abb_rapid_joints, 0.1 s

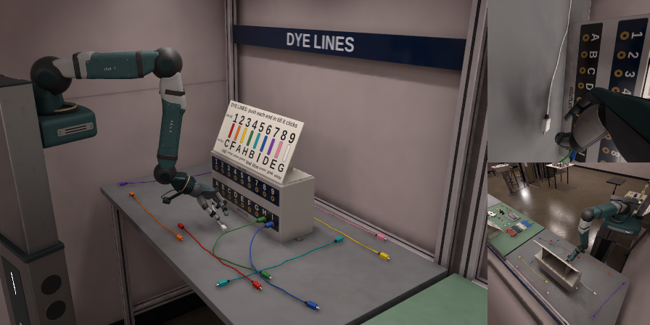R joints 41 79 111 -67 -62, 416 -337 53, 4 -74 -68, 100 7 -3, 15, tips 14 26 124, 15 68 126, 7 43 74. Torso joints 904. Base. Camera -563 -1334 737, 70 63 -34, 67 -74 -1
MoveAbsJ [40.8,79.2,111.3,-66.8,-62.4], vmax, fine, tool0;
g_MoveTo 14.6;
Set_thumb [14.5,26.2,124.3];
Set_index [15.4,68.3,125.5];
Set_middle [6.7,43.2,73.7];
Set_torso [903.5];
Set_base [0.0,0.0,0.0];

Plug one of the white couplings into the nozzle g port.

MoveAbsJ [41.1,78.8,111.0,-64.8,-59.4], vmax, fine, tool0;
Set_thumb [14.6,26.0,124.3];
Set_index [15.4,67.2,125.5];
Set_middle [6.6,43.3,74.0];
Set_base [0.1,0.0,0.0];
